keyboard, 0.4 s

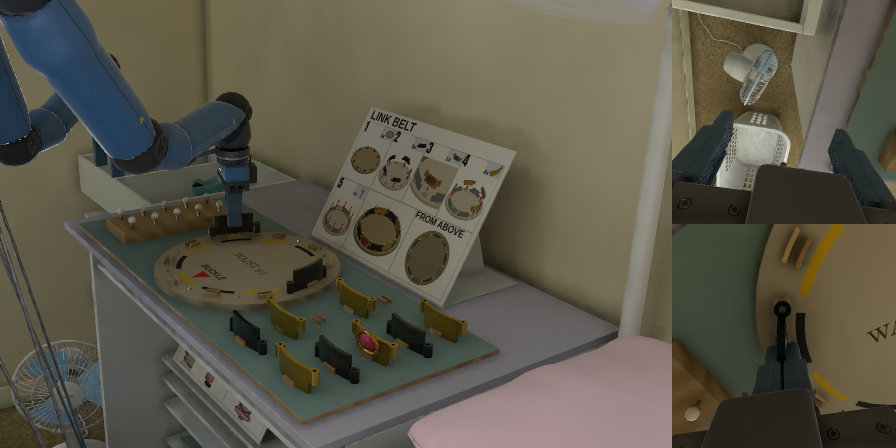R -195 587 1614, 0 100 0, 29 0 -96, 7. L -507 552 1856, 0 100 0, 57 0 -82, 94. Base. Camera 648, 1 34 94, 100 -2 0

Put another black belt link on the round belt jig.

R> f5 w1 x7
